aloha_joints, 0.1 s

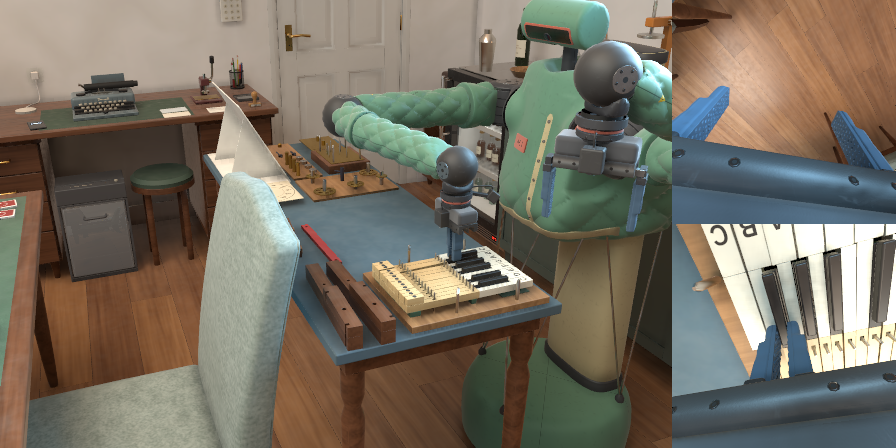R joints 93 1 -90 103 -86 89 -78, 544 287 886, -2 0 -100, 0 100 0, 9. L joints 149 82 -122 91 98 -116 48, 597 752 1165, 0 0 -100, -64 77 0, 110. Torso joints 524. Camera 1269 1499 1557, -31 -86 -39, -94 35 -2
[2.601, 1.433, -2.125, 1.589, 1.702, -2.025, 0.845, 1.00, 1.624, 0.018, -1.568, 1.804, -1.505, 1.554, -1.355, 0.08, 0.524]

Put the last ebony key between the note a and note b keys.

[2.601, 1.433, -2.125, 1.589, 1.702, -2.025, 0.845, 1.00, 1.625, 0.018, -1.578, 1.815, -1.527, 1.546, -1.344, 0.00, 0.524]
